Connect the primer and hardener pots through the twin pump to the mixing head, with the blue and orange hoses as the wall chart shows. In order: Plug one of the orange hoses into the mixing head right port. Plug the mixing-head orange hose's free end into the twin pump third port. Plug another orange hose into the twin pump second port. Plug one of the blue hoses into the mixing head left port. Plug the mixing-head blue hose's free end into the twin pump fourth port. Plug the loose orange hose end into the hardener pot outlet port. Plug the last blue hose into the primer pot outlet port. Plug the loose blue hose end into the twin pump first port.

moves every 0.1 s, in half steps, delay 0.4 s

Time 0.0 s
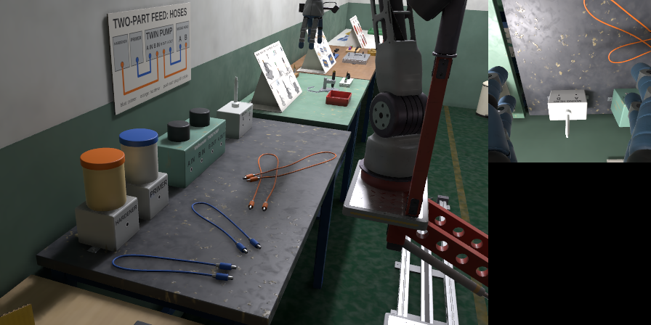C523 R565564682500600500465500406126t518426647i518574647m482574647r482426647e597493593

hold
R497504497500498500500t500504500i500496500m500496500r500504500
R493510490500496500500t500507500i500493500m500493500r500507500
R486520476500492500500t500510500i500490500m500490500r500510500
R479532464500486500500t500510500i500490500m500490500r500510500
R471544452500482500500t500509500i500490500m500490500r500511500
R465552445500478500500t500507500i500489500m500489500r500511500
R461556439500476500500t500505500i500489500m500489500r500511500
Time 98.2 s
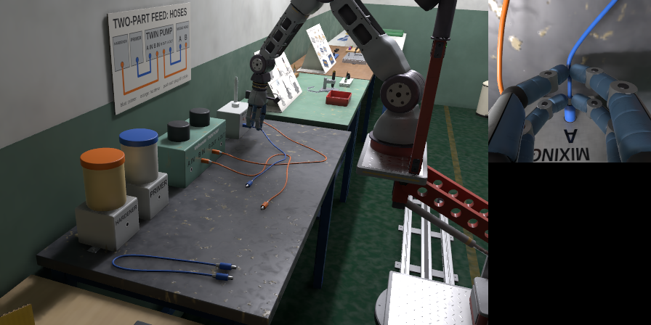C523 R518649693493600502465499406000t518492647i518508648m482510646r482490646e573514659

Ri500501500
hold
Rt500501500
hold
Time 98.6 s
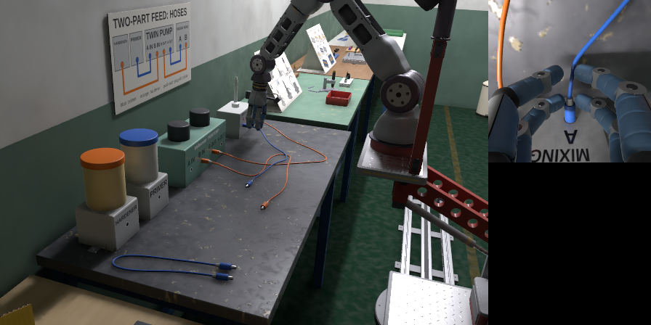C523 R518649693493600502465499406012t518486646i518514647m482514647r482486647e573514659

hold
R501496498
R503490499
R503482499499500497500
R503476497
R504472486499496497500
R505472474499490497500
R502480457500482496500
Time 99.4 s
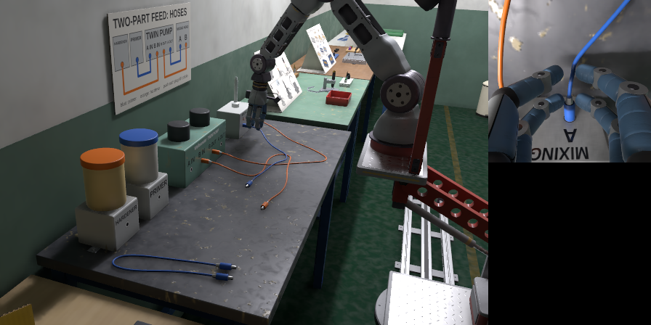C523 R518647693494600502465499406012t518486646i518514647m482514647r482486647e574513659

R500488441499474497500
R497496424499468497500
R498500416499464497500
R496504411499462497500
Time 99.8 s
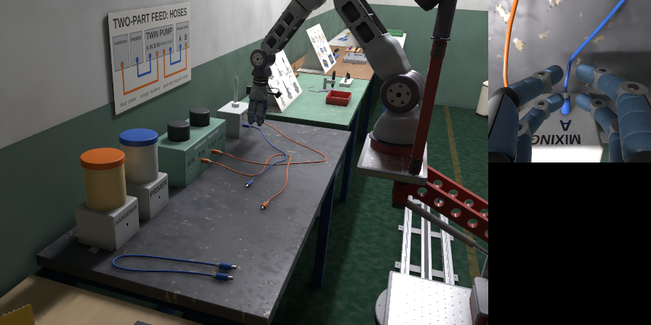C523 R519642688496600501471500404012t518486646i518514647m482514647r482486647e576509655

R496502411498462499500
R496502411500462500500
R496502411500462500500
R496502411498462499500
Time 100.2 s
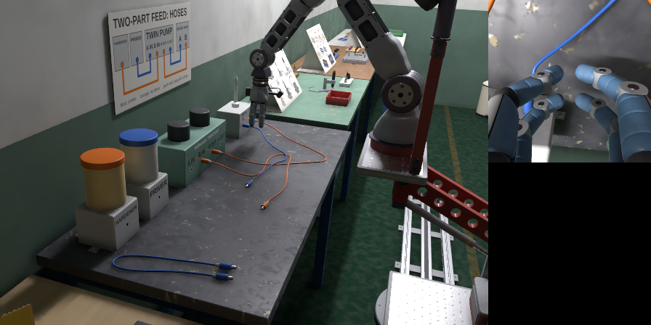C523 R519642671498600500496500400012t518486646i518514647m482514647r482486647e576507646

R496502411498462499500
R498502411499462497500
R498502411501462498500
R498504411500462500500
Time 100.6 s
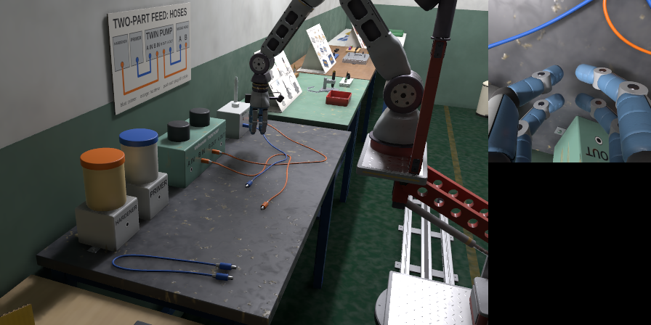C523 R518642653498600499523500403012t518486646i518514647m482514647r482486647e575505637

R496502411500462500500
R496502411498462499500
R496502411499462497500
R497504413501462498500
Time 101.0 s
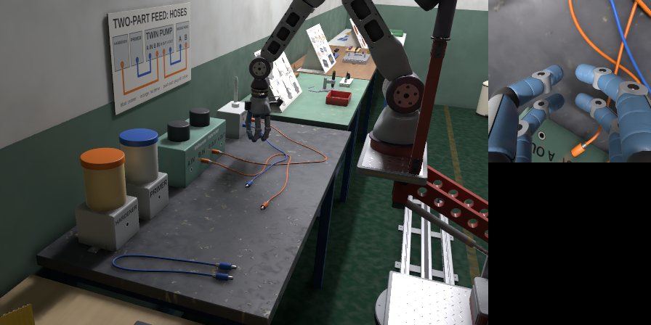C523 R518643637499600499545500411012t518486646i518514647m482514647r482486647e574504628

R495504412500462500500
R495508417500466500500
R494514425498470499500
R494520436498474499500
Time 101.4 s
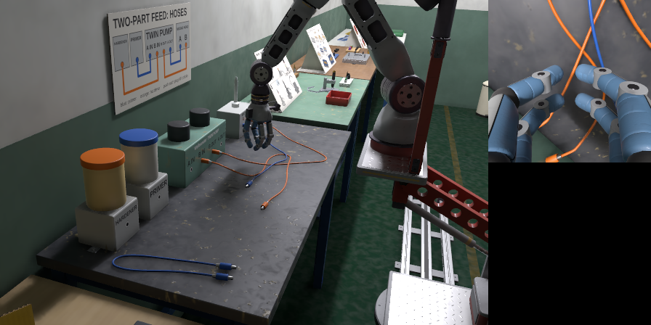C523 R517643616500600500570500428012t518486646i518514647m482514647r482486647e573505618

R491526446500476500500
R493530453500480500500
R494532460500484500500
R493530471497488501500
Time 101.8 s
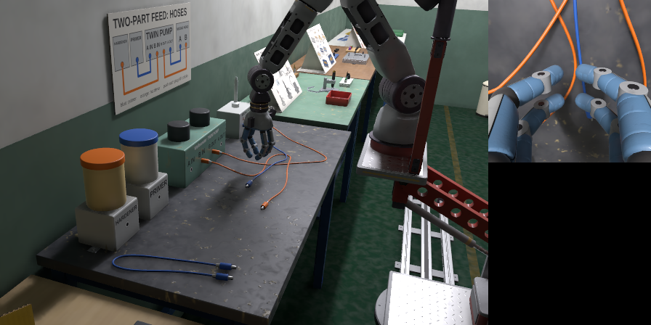C523 R516645602501600500583499444012t518486646i518514647m482514647r482486647e571507610

R495530478497492501500
R496528489500496500500
R498524495
R498518499
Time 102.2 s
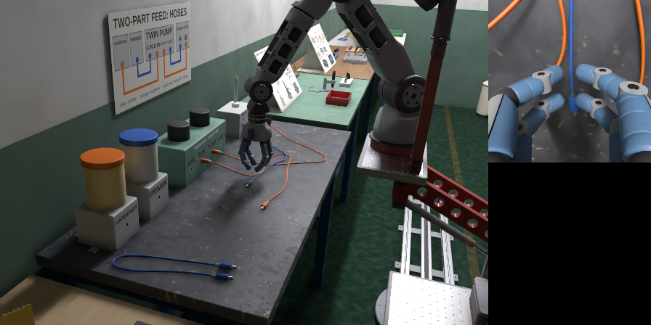C523 R515651593501600500590499456012t518486646i518514647m482514647r482486647e566512604

R500510500
R500506500
hold
hold
